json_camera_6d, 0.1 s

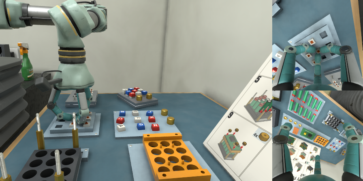R -55 -87 109, -4 96 28, -15 -29 95, 142, tips 0 -82 147, 71 41 147, -71 41 147. L -154 76 461, -4 96 28, -99 0 -15, 13, tips 0 16 133, 13 -7 133, -12 -7 133. Camera 1025, 4 -96 -28
{"right": {"position": [-0.055, -0.087, 0.109], "rotation": [-0.988, 0.003, -0.153, -0.147, -0.287, 0.947], "gripper": 0.142, "thumb": [0.000, -0.082, 0.147], "index": [0.071, 0.041, 0.147], "middle": [-0.071, 0.041, 0.147]}, "left": {"position": [-0.154, 0.076, 0.461], "rotation": [0.147, 0.284, -0.948, -0.988, 0.004, -0.152], "gripper": 0.013, "thumb": [0.000, 0.016, 0.133], "index": [0.013, -0.007, 0.133], "middle": [-0.012, -0.007, 0.133]}}

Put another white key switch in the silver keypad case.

{"right": {"position": [-0.055, -0.087, 0.109], "rotation": [-0.988, 0.002, -0.153, -0.147, -0.286, 0.947], "gripper": 0.142, "thumb": [0.000, -0.082, 0.147], "index": [0.071, 0.041, 0.147], "middle": [-0.071, 0.041, 0.147]}, "left": {"position": [-0.155, 0.070, 0.460], "rotation": [0.147, 0.283, -0.948, -0.988, 0.003, -0.152], "gripper": 0.000, "thumb": [0.000, 0.010, 0.129], "index": [0.005, -0.003, 0.127], "middle": [-0.004, -0.003, 0.126]}}
